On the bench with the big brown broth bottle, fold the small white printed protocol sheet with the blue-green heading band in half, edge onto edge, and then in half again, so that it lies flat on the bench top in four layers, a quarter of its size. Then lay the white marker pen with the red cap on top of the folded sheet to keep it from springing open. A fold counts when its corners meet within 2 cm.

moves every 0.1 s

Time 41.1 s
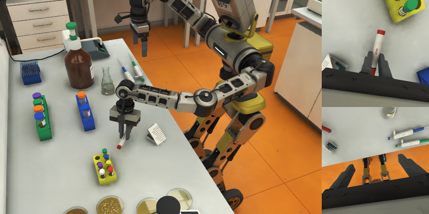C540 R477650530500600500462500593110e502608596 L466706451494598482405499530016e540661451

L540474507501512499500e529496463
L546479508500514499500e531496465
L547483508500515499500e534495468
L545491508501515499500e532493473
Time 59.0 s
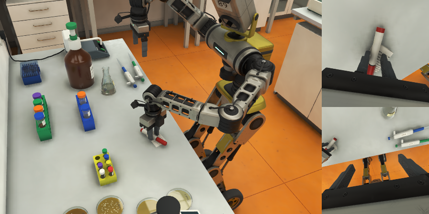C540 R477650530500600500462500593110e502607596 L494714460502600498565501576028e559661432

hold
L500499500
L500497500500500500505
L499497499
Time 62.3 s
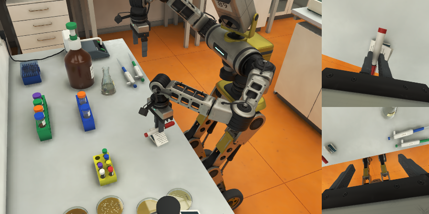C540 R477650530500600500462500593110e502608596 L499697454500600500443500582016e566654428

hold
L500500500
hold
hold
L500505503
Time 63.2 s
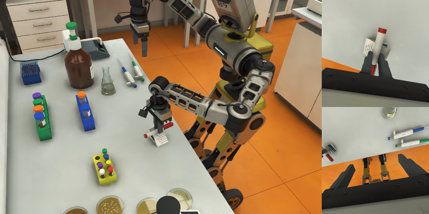C540 R477650530500600500462500593110e502608596 L498704459500600500444500583016e564657429

L494517511e494505504
L494516508e494504504
L495515507e496505503
L498514505
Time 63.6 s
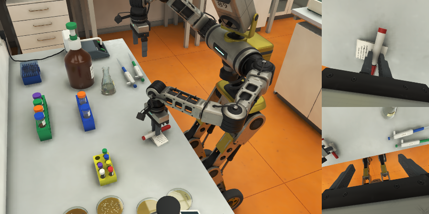C540 R477650530500600500462500593110e502608596 L496711462500600500444500583016e561659431

L499512503
L499509501
L499506501
L499503501
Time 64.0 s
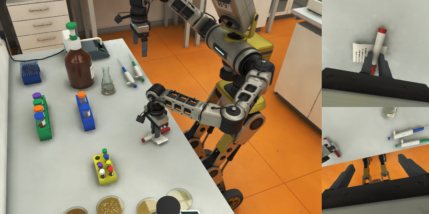C540 R477650530500600500462500593110e502608596 L496714463500600500444500583016e561661431

hold
hold
hold
hold
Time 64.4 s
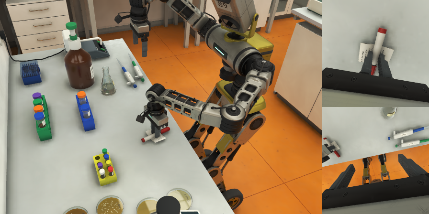C540 R477650530500600500462500593110e502608596 L496714463500600500444500583016e560661431

hold
hold
hold
L500501500500500500510
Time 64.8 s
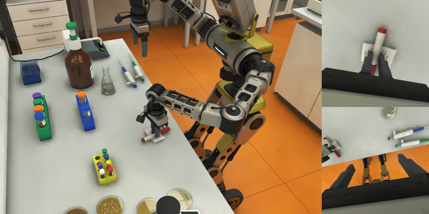C540 R477650530500600500462500593110e502608596 L496714463500600500444500583021e560661431

L500500500500500500507
L499499501
L499498501500500500503
L499499501
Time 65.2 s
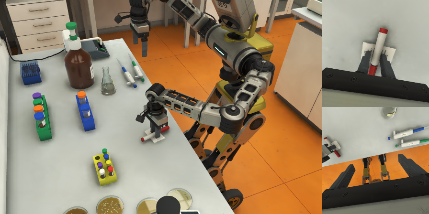C540 R477650530500600500462500593110e502608596 L495714463500600500444500583026e560661431

L499500501
hold
L500500501500500500503
L500500501
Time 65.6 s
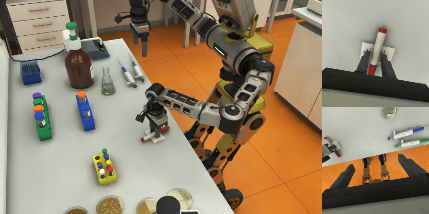C540 R477650530500600500462500593110e502608596 L495714464500600500444500583029e560661432

L499500501
hold
hold
L500500500
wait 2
L500499500
L500498500
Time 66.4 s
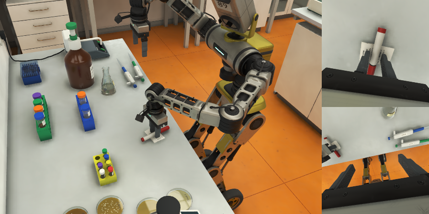C540 R477650530500600500462500593110e502608596 L495714464500600500444500583029e559661432

L500497500
L500497500
hold
hold
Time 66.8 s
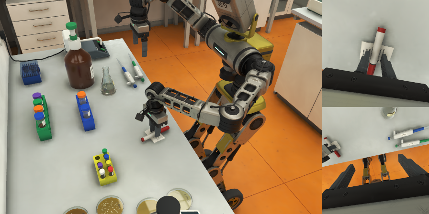C540 R477650530500600500462500593110e502608596 L495713464500600500444500583029e559661432

hold
L500497500
L500492500
L501482500
L502473501500500500512
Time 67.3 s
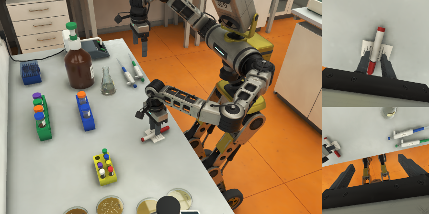C540 R477650530500600500462500593110e502608596 L495709464500600500444500583029e559659432

L509468502
L517467504500500500533
L526470505e515485491
L530475506500500500530
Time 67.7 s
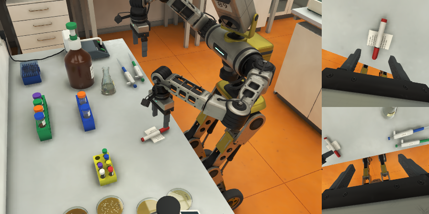C540 R477650530500600500462500593110e502608596 L500696465499600500444500583071e563653429

L525483505
L517490503500500500511
L508496501
L502499501
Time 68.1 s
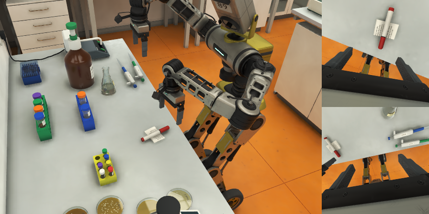C540 R477650530500600500462500593110e502608596 L510690467499600499444500583110e568651427

hold
hold
hold
hold
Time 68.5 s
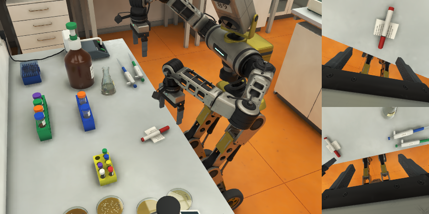C540 R477650530500600500462500593110e502608596 L510690467499600499444500583110e568651427

hold
hold
hold
hold
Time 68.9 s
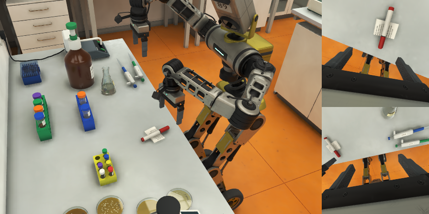C540 R477650530500600500462500593110e502608596 L510690467499600499444500583110e568651427

done
